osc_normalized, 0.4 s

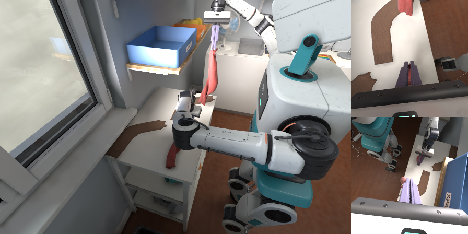R 386 -373 1204, -6 40 -91, 99 15 0, 2. L 438 -167 840, -2 -41 -91, -100 3 1, 7. Base. Camera 254 578 1545, 27 -70 -66, -94 -34 -2

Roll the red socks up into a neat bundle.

[0.000, 0.000, 0.000, 0.000, 0.000, 0.000, 0.92, -0.014, -0.142, -0.193, -0.027, -0.005, -0.004, 0.88, 0.000, 0.000, 0.000]
